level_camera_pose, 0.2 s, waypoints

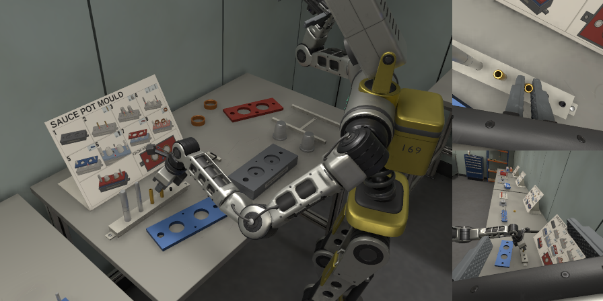R 196 403 1211, -80 16 -57, -58 -40 71, 110. L -199 882 993, -44 86 24, 48 0 88, 11. Base. Camera 944, 0 60 80, 100 -1 0
R549601553420516443442460571110 L450721498456586524548500588011 B500500500

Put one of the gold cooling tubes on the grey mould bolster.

L451715499456586525549500587000
